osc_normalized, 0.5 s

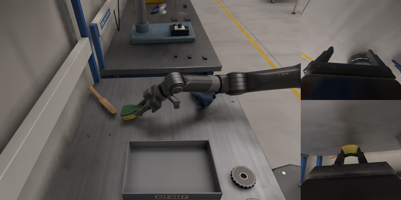R 625 -763 952, 49 -54 -68, 74 67 0, 36. L 641 234 685, 0 0 -100, 0 -100 0, 110. Camera 1010 -242 1547, -50 -57 -65, -72 69 -5

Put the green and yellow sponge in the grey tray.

[-0.164, 0.253, 0.000, 0.118, 0.107, 0.093, 0.37, 0.000, 0.000, 0.000, 0.000, 0.000, 0.000, -1.00]
